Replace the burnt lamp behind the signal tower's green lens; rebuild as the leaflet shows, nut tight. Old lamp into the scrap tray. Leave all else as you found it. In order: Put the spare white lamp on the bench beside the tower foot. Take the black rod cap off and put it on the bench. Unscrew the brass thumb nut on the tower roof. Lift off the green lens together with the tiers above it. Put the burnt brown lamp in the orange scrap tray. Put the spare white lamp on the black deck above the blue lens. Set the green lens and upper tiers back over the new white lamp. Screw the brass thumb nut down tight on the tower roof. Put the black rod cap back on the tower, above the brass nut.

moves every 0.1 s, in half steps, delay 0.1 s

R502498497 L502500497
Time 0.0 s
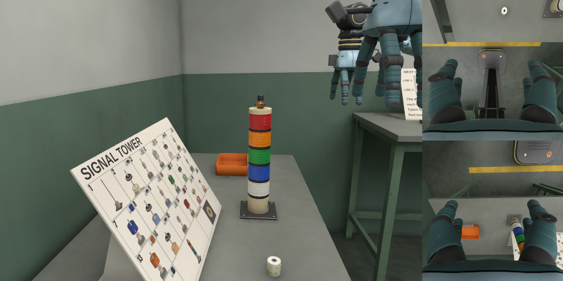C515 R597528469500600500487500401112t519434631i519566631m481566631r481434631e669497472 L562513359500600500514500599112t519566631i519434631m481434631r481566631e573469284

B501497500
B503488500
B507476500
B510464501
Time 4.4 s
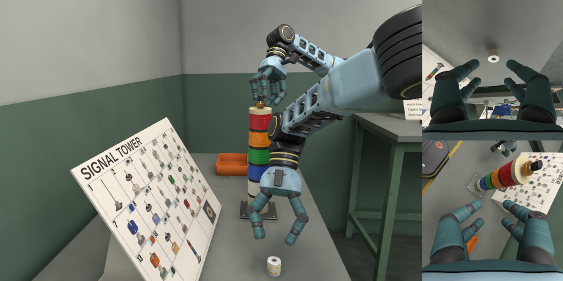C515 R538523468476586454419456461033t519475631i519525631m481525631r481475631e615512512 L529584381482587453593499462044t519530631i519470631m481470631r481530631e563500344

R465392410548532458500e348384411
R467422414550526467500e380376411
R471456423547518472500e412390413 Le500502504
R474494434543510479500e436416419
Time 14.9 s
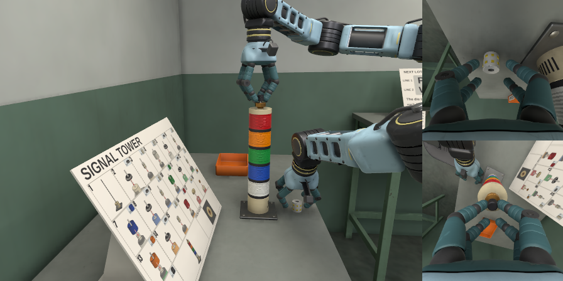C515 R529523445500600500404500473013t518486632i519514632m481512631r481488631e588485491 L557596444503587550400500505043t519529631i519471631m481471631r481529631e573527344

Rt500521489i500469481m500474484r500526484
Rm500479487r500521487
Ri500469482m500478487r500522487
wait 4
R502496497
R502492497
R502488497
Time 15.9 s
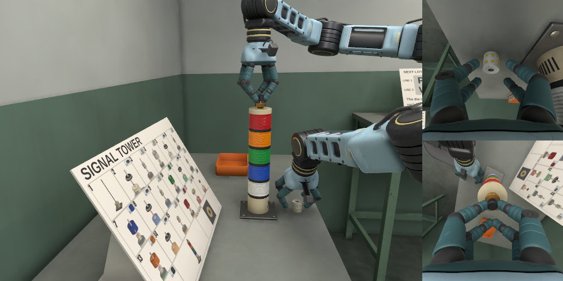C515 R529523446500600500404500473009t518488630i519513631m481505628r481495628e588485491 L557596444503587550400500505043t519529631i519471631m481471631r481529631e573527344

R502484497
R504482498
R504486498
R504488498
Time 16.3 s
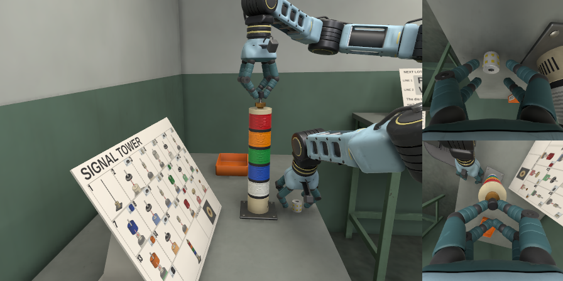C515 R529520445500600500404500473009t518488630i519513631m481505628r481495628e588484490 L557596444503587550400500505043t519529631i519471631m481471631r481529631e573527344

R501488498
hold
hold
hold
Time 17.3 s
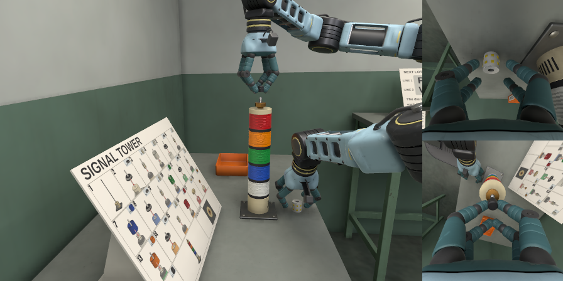C515 R529516447499600499403499474009t518487630i519513631m481505628r481495628e589482491 L557596444503587550400500505043t519529631i519471631m481471631r481529631e573527344

R497500568494502510500i500478489m500487493r500513493
R496530581495492509500t500513494
R496568590497478505500t500513495i500479490m500488494r500512494
R496598590501468503500
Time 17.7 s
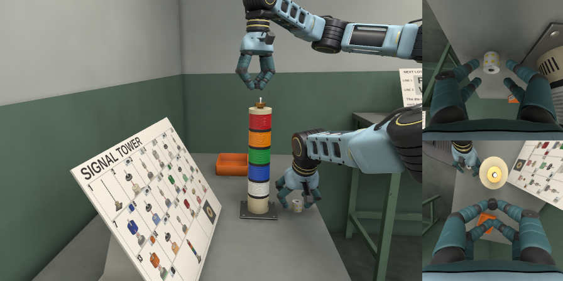C515 R528519460494600496404493472010t518487631i519513631m481506628r481495628e595484499 L557596444503587550400500505043t519529631i519471631m481471631r481529631e573527344

R497624584502468501500
R500638572503476499500
R502648557504488498500e518548517
R502652543504498498500m500489494
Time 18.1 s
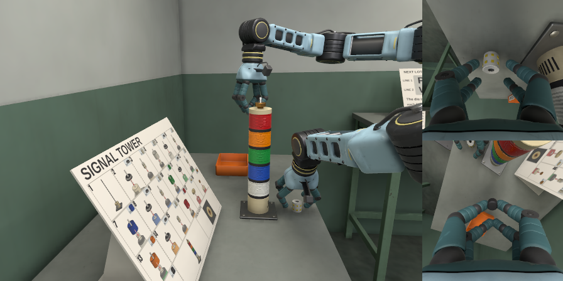C515 R527542473495600495410494457010t518487631i519513631m481506628r481495628e600494505 L557596444503587550400500505043t519529631i519471631m481471631r481529631e573527344

R502656532505508496500
R503658523505514496500
R503660515505518496500
R504656514504520498500
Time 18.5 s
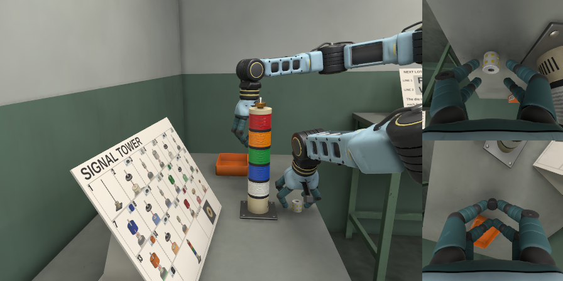C515 R527569478498600498407498462010t518487631i519513631m481506628r481495628e600503504 L557596444503587550400500505043t519529631i519471631m481471631r481529631e573528344

R504640509504520498500
R505620508504516498500e485544466
R502592504503512499500
R502570501
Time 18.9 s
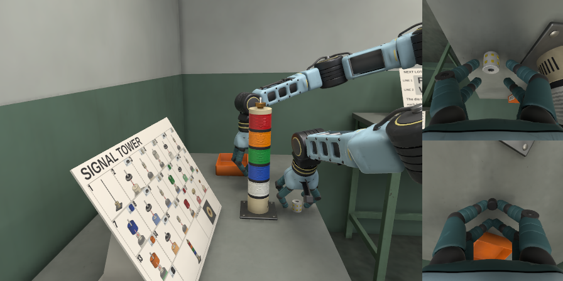C515 R527591481501600500404501471010t518487631i519513631m481506628r481495628e598512499 L557596444503587550400500505043t519529631i519471631m481471631r481529631e573527344

R501554498
R502544497t500510497i500485494m500491496r500509496
R501528498t500503499i500495498m500497499r500503499
Rt500499500i500501500m500501500r500499500
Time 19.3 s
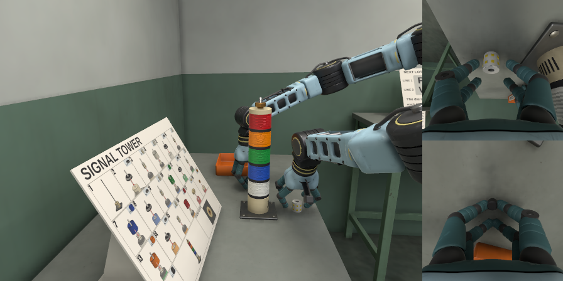C515 R527600481500600500404500473010t518487631i519513631m481506629r481494629e597515496 L557596444503587550400500505043t519529631i519471631m481471631r481529631e573527344

Rt500497500i500503500m500503500r500497500
Rt500495500i500505500m500505500r500495500
Rt500490500i500509500m500511501r500488501
Rt500489501i500511501m500512502r500488502
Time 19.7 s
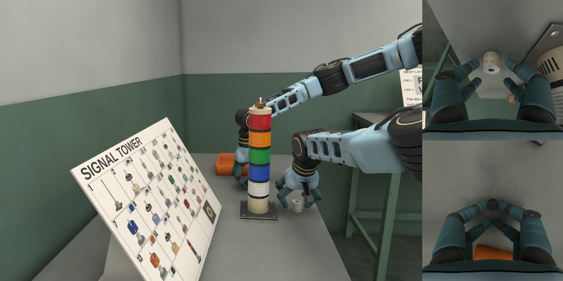C515 R527600481500600500404500473016t518484630i519516630m481511629r481489629e597515496 L557596444503587550400500505043t519529631i519471631m481471631r481529631e573527344

Rt500488501i500511501r500490502
Rt500491501i500510501m500506501r500493501
Rt500493501i500508501r500494501
Rt500498501i500503501
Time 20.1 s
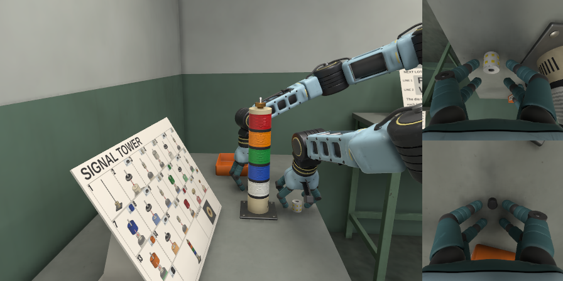C515 R527600481500600500404500473034t518475630i519525630m481520631r481481630e597515496 L557596444503587550400500505043t519529631i519471631m481471631r481529631e573527344

Rt500504500i500493499m500494499r500505499
Rt500509498i500484496m500487496r500513496
Rt500513496i500479493m500481493r500519493
Rt500513496i500483494m500486494
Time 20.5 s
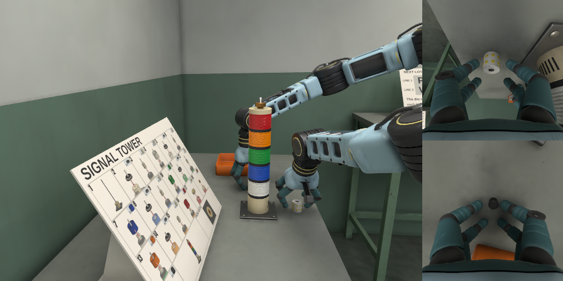C515 R527600481500600500404500473016t518481629i519513628m481510628r481490627e597516496 L557596444503587550400500505043t519529631i519471631m481471631r481529631e573527344

Rt500496502i500509503m500512503r500488503
Rt500493504i500514505r500484505
Rt500493504i500515505
Rt500493503i500509503m500507502r500493502
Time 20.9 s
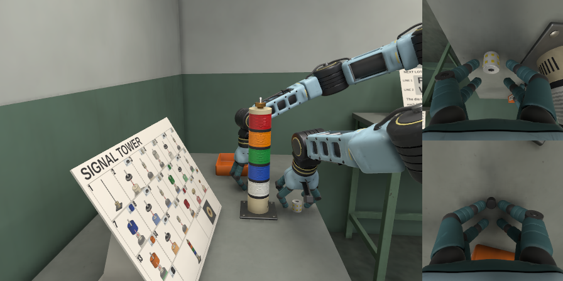C515 R527600481500600500404500473023t518481630i519520630m481519630r481481630e597515496 L557596444503587550400500505043t519529631i519471631m481471631r481529631e573527344

R504496498t501493502i500507502 L501492498
R504480498t501493502 L501476498
R499452497500506500500t500488501i500511500m500506500r500494500 L501454498
R494414494498516503500t500493499i500505499 L503432499503500499500
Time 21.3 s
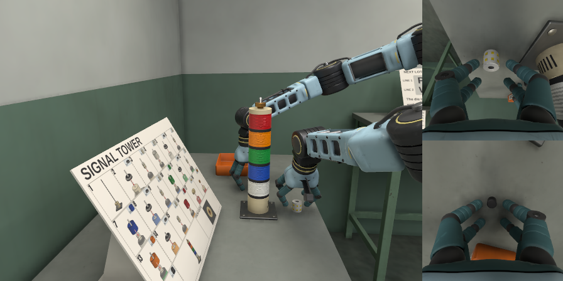C515 R527597481500600500404500473037t519473633i519527632m481523631r481477631e597514497 L557592444502587550400500505042t519529631i519471631m481471631r481529631e572526343

R490384489494532506500t500499499i500501499 L508424498510502499500t500510500i500491500m500490500r500510500
R484360484490548508500t500503499m500502500r500498500e508446530 L517426498524506498500t500516500i500484500m500484500r500516500
R477348480486562508500 L528434500542510499500
R474342478483570509500 L537440501560512500500
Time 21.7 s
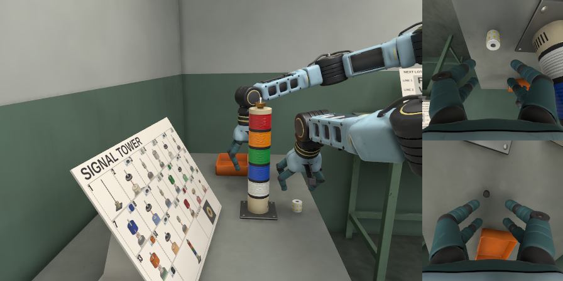C515 R524576479495600496400495497040t519472631i519528631m481527631r481473631e599506503 L559580444504580559400500508068t519543631i519459631m481459631r481541631e571524337

R474340473482572508500i500499500 L542440499573512501500
R477338468480574507500 L548442498580510503500
R482338464479578504500e489446498 L546442497581502504500
R489340456478582501500 L543444493579490504500
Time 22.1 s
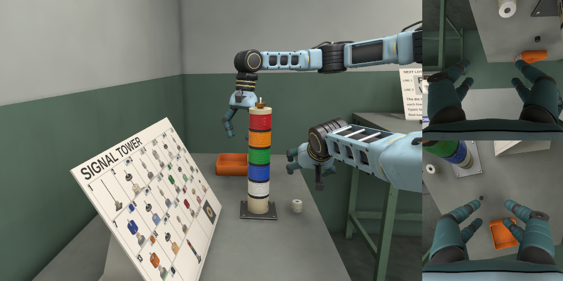C515 R520549474487598489409492541039t519472631i519527631m481527631r481473631e600498505 L566569445508548587401494513074t519545631i519455631m481456631r481544631e578532323

R500342444479588497500 L537450489572474503500
R515344430480594495500 L528460484562460497500
R529358422482596492500 L521464480552456494500e581554469
R537388425488590488500 L509472477537454492500e546524476
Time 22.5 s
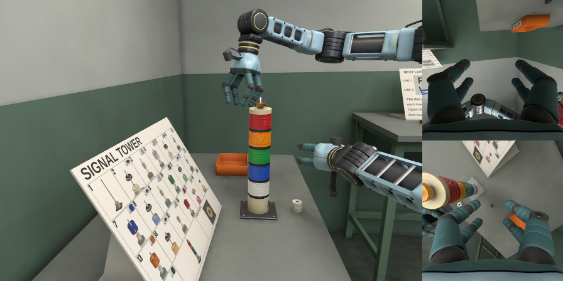C515 R521522464481597486443501582039t519472631i519527631m481527631r481473631e598489503 L570561443491513599401493492074t519545631i519455631m481455631r481545631e591542315

R540418428490580485500 L496478475523456493500e515502483
R539442430493576484500 L484488472512454491500e501494487
R539466426496584479500 L467490465505446491500
R543490423502594473500 L453488454502434492500
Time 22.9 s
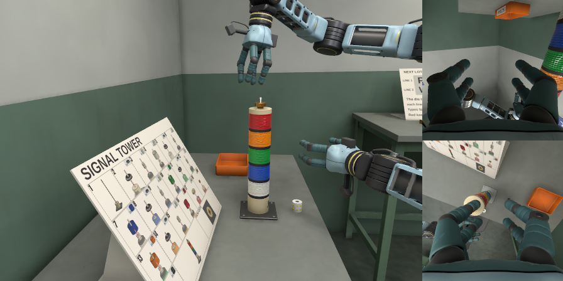C515 R527511451484598490488509599039t519472631i519527631m481527631r481473631e594483499 L568558439465503594406500465074t519545631i519455631m481455631r481545631e593542312

R542520425506596471500e465486449 L444488449498428496500
R537542433509588473500e468486451 L441492447498430499500
R526560452508566479500e480492467 L447496455500438504500
R516566472505542487500e486502480 L454498464503448506500
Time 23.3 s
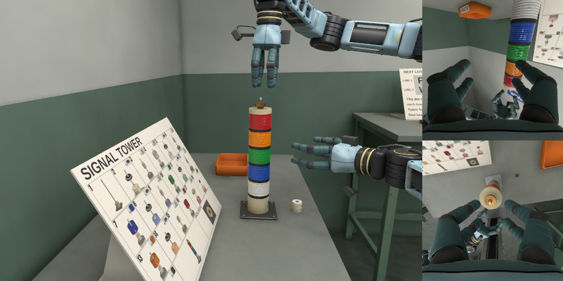C515 R533516440497600499540502592039t519472631i519527631m481527631r481473631e589480491 L557556429432505573427501432074t519545631i519455631m481455631r481545631e596545313

R509564489 L467496474505462508500
R506554497 L478498482506474506500
R503534499500502500500 L490498489504484505500
L496498495
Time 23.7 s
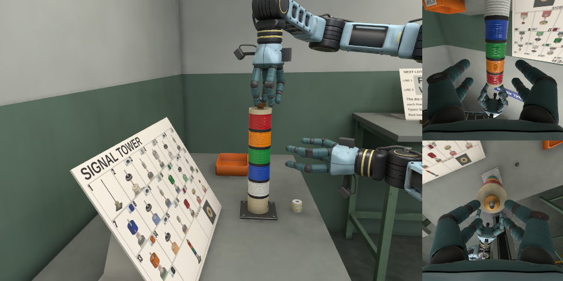C515 R534526439500600500548500588039t519472631i519527631m481527631r481473631e589483491 L552556426420500560440500420074t519545631i519455631m481455631r481545631e599548317

hold
hold
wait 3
R503498499t500512500i500489500m500489500r500511500
R504496498t500511497i500483496m500484496r500516496
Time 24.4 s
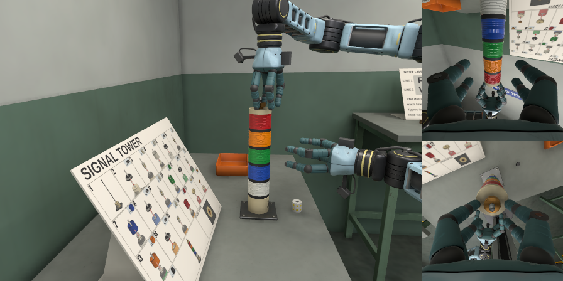C515 R534526439500600500548500588038t519473631i519527631m481527631r481473631e589483491 L551556425419500559441500419074t519545631i519455631m481455631r481545631e599549317

Rt500504500i500496500m500497500r500503500
Ri500501500m500496501r500504501
Rt500514495i500479492m500484494r500516494
R503498499500492500500t500530484i500457473m500461475r500539475
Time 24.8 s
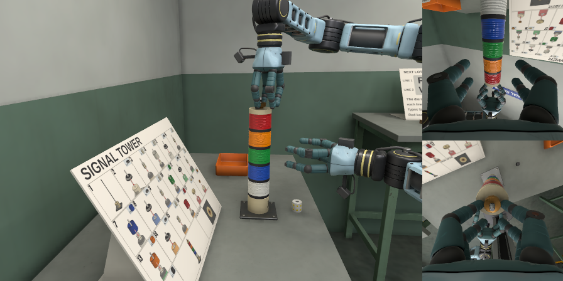C515 R534526439500600500548500588026t519478631i519521631m481518631r481482631e589483491 L551556426419500559441500419074t519545631i519455631m481455631r481545631e599549317

R505500508500450500500t500541472i500447451m500452453r500548453
R505498515500402500500t500537475i500449454m500464465r500536465
R503498523500366500500t500532482i500453464m500469475r500530475
R499498525500352500500t499533481i500452461m500468473r500532473e507502511
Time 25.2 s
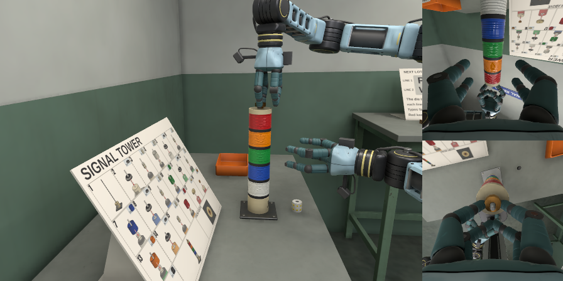C515 R535526440500600500516500599020t519483629i519519631m481504625r481496625e589484492 L552556425419500559441500419074t519545631i519455631m481455631r481545631e599549317

R493498524500350500500t499536477i500449454m500465466r500535467e505500508
R488498521500348500500t500537475i500448451m500463463r500536464e502500504
R485498517500350500500e500502500
R481498512498350499500e498506496
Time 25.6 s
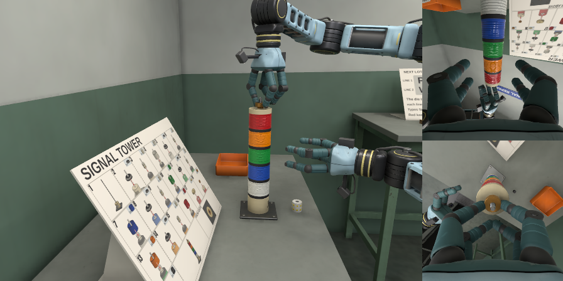C515 R534526444500600501434500575020t518482629i519518631m481504625r481496625e590484494 L552556426419500559441500419074t519545631i519455631m481455631r481545631e599549317

R478498506498350499500e493502489
R477498500498348499500e490502485
R478498494499348502500e486502480
R478496490500348500500t499536477i500450454m500465466r500535467e489502480
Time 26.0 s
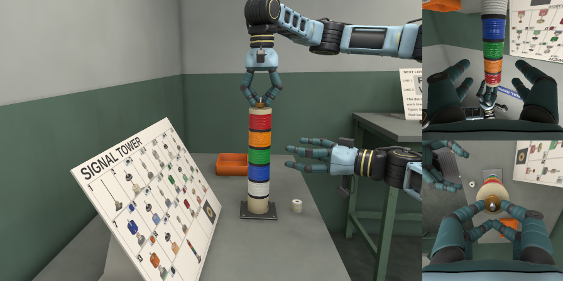C515 R530526446500600500400500496020t519482629i519518631m481504625r481495625e589485492 L551556426419500559441500419074t519545631i519455631m481455631r481545631e599549317

R481496484500348500500t499531483i500453464m500470475r500530475e486500476
R484496479500348500500t500526487i500458472m500475482r500525482e484500472
R491498476500348500500t501523490i500462477m500479486r500521486e488498477
R495498474500348500500t501521491i500465480m500481489r500518489
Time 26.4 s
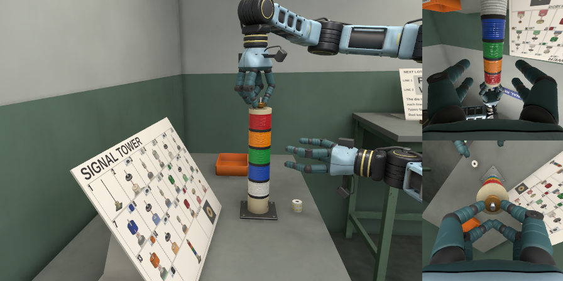C515 R526526444500600500441500420020t518482630i519519631m481505626r481495626e587485488 L551556426419500559441500419074t519545631i519455631m481455631r481545631e599549317

R502498473502350501500t500520492i500467482m500483490r500516490
R506498474502350501500t500519493i500469484m500485492r500514492
R512498475500348500500t500517493i500471485m500487492r500512493
R516498477500348500500t500516494i500473487m500489494r500511494e499498495
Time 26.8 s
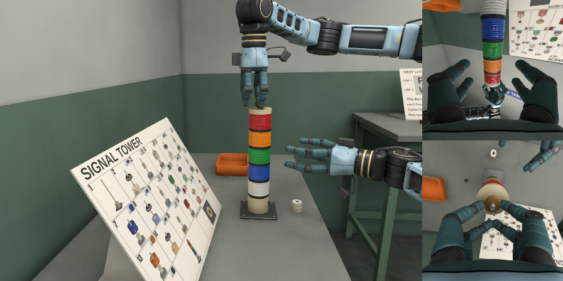C515 R525526440500600500525500403021t519481630i519519631m481505626r481495626e585485485 L551556425419500559441500419074t519545631i519455631m481455631r481545631e599549317

R520498482500348500500t500515495i500475489m500491495r500509496
R523498485500350500500i500476489r500508496
R527498490500350500500t500514495m500492496
R526498495500350500500t500513496i500478491m500493497r500507497
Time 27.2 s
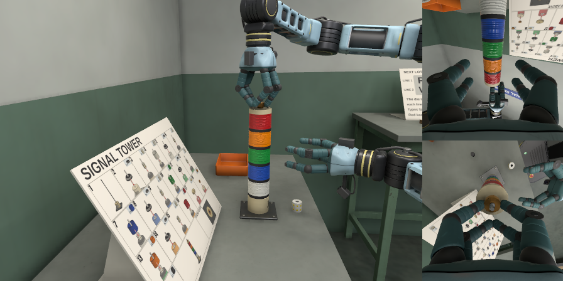C515 R528526436500600500591500459022t519481630i519519631m481506626r481494626e585486486 L551556425419500559441500419074t519545631i519455631m481455631r481545631e599549317

R527498502500348500500i500479491m500494497r500506497e509504517
R525498505500354500500t500512496i500480491m500495497r500505497e510498518
R519498507500386500500i500481492m500496498r500504498
R513498505500424500500t500508498i500486495m500497499r500503499
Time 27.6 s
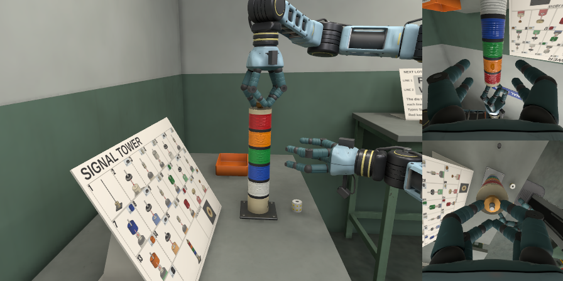C515 R532526436500600500590500544022t519480631i519519631m481506627r481494626e587486489 L552556425419500559441500419074t519545631i519455631m481455631r481545631e599549317

R505498503500474500500t500503500i500495499m500499500r500501500
R499500497500514500500t500499500i500501500m500501500r500499500
R491500495500568500500t500497500i500503500m500503500r500497500
R485500494500610500500t500495500i500505500m500504500r500495500
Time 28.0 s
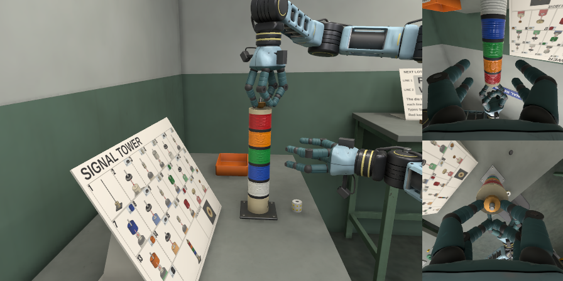C515 R533526437500600500583500556025t519479631i519520631m481507627r481493627e587486489 L552556425419500559441500419074t519545631i519455631m481455631r481545631e599549317

R480500495500638500500t500496500m500504500r500496500e489496480
R479498497500648500500t500499500i500502500m500509502r500492502e491492481
R480498502500652500500m500511503r500490503e491494483
R482498508500652500500m500511503r500490503e494496487
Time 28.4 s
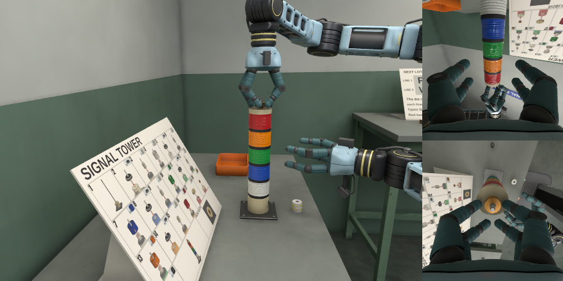C515 R529526436500600500598500481033t519475631i519524631m481514628r481487628e585485486 L551556425419500559441500419074t519545631i519455631m481455631r481545631e599549317

R485498514500652500500m500508502r500492502e497498494
R487498518500652500500r500494501e498498496
R491498520500652500500m500503501r500496501e504498505
R496500523500650500500e503496506
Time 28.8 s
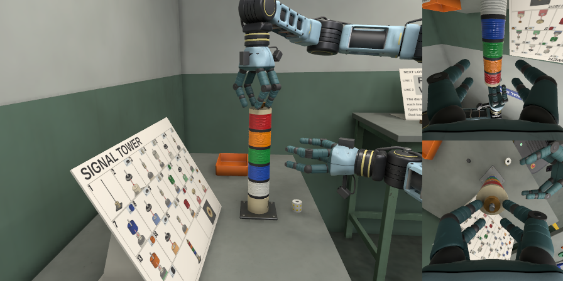C515 R526526439500600500546500411032t519476631i519524631m481523630r481477630e585485485 L551556425419500559441500419074t519545631i519455631m481455631r481545631e599549317

R500500523500650500500
R507498523502650501500i500501500
R513498521502652501500m500501500
R517498519500652500500
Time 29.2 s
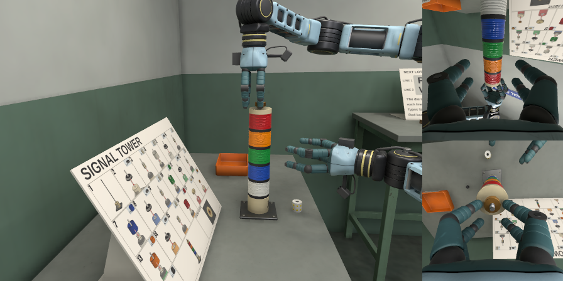C515 R526526443500600500460500408032t519476631i519524631m481524631r481476631e587485488 L551556425419500559441500419074t519545631i519455631m481455631r481545631e599549317

R520498514500652500500e510498518
R523498511500652500500e515498523
R525498505500652500500e512496519
R527500502500652500500e512500519
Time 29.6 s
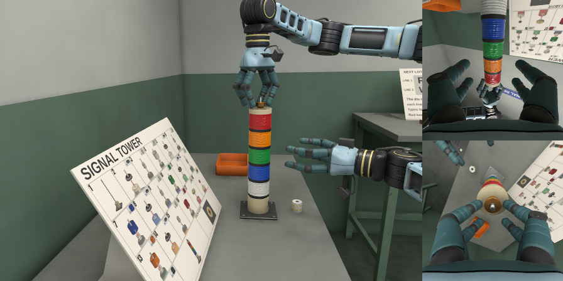C515 R529526445500600500403500474033t519476631i519525631m481525631r481476631e589485492 L551556425419500559441500419074t519545631i519455631m481455631r481545631e599549317

R526500495500650500500e507498511
R524500491500650500500e505500508
R521498484500650500500e500498500
R518498481500652500500e498498496
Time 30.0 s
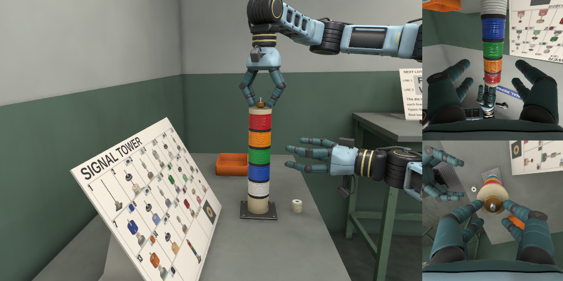C515 R533526445500600500419500559033t519476631i519525631m481525631r481476631e590485494 L552556426419500559441500419074t519545631i519455631m481455631r481545631e599549317

R513498478500652500500e497494494
R510500476500652500500t500505500i500495500m500495500r500504500e494492490
R503500476500652500500
R500498477500644500500t500505500i500495500m500495500r500504500
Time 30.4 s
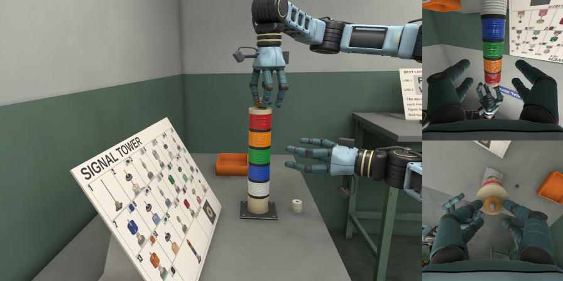C515 R535526441500600500496500600029t519478631i519523631m481523631r481477631e589483492 L551556425419500559441500419074t519545631i519455631m481455631r481545631e599549317

R498498483500602500500t500501500i500499500m500499500r500501500
R501498491500554500500t500516493i500476490m500477490r500523490
Rt500529484i500458473m500460474r500541474
Rt500533480i500453465m500457467r500543467
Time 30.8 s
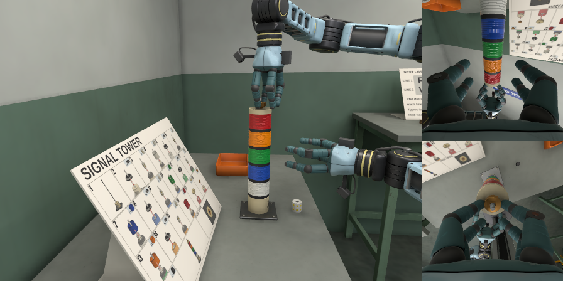C515 R534526438501600500550500587022t519481630i519519631m481510628r481489627e588483491 L551556425419500559441500419074t519545631i519455631m481455631r481545631e599549317

Rt500529484i500458471m500474481r500526481
R503496502499492502500t499524489i500464478m500481488r500519488
R505496508499450502500t499522490i500466481m500483490r500517490
R507496516499402502500t499520491i500468482m500484491r500515491
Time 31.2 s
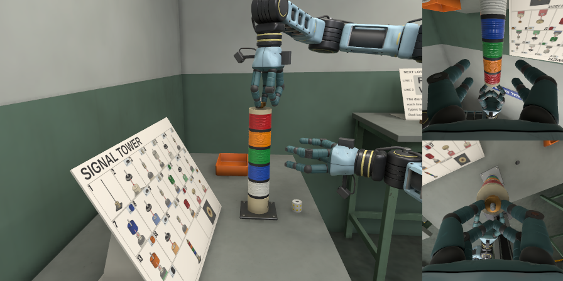C515 R534526438500600500548500588021t519482630i519519630m481505625r481495625e589484491 L551556425419500559441500419074t519545631i519455631m481455631r481545631e599549317

R506498522500366500500t500519492i500469484m500486492r500514493e510504515
R502498524500352500500t500518492i500471485m500487493r500513493e507500511
R496498523500350500500t500517493i500472486m500488494r500512494e505500508
R492496521500348500500i500473487m500489494r500511494e502504504
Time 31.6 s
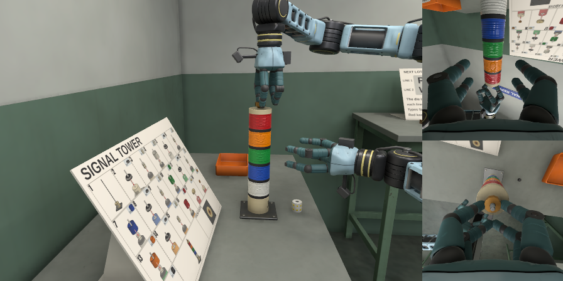C515 R535526442500600500475500597021t518482630i519519630m481505625r481494625e590484493 L552556425419500559441500419074t519545631i519455631m481455631r481545631e599549317

R487496518499348502500t500516494i500474488m500490495r500510495e498504499
R483498513499348502500r500509495e498502496
R481498509500350500500i500475488m500491495
R479498504500350500500t500515494i500476489r500508496
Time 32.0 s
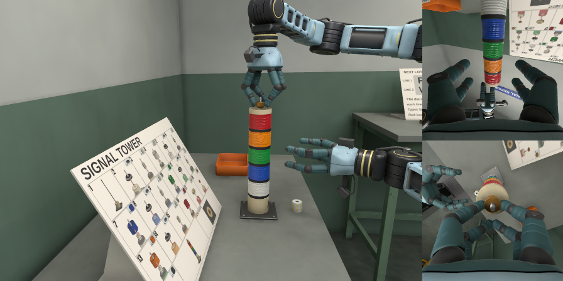C515 R532526445500600500409500541021t518482630i519519630m481506626r481494626e590485493 L551556426419500559441500419074t519545631i519455631m481455631r481545631e599549317

R479498497500348500500m500492496
R479498492499348502500t500514495i499477490r500507497
R482496487499348502500i499477490e487498479
R485496482501348503500e485492475
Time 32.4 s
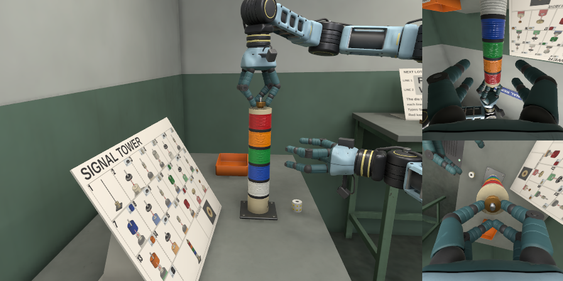C515 R528526445500600500411500454022t518481630i519519630m481506626r481494626e588486490 L551556426419500559441500419074t519545631i519455631m481455631r481545631e599549317

R490496478502348501500m500493497e488496477
R494498475502348501500t500513495i499478491m500494497r500506497e488498477
R499498474500348500500i499479491e491498481
R504498474500348500500i499479491
